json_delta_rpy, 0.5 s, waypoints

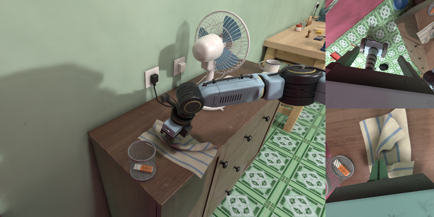R 592 -480 840, 22 -17 -96, -62 -79 -1, 2. L 421 -31 1201, 0 0 -100, 0 -100 0, 110. Camera 626 23 1337, -1 -81 -58, -100 0 2

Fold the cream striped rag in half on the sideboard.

{"right": {"position": {"x": 3.0, "y": 3.9, "z": -12.1}, "rotation": {"roll": 0.0, "pitch": -0.1, "yaw": 0.1}, "grip": 0.00}, "left": {"position": {"x": 0.0, "y": 0.2, "z": 0.0}}}
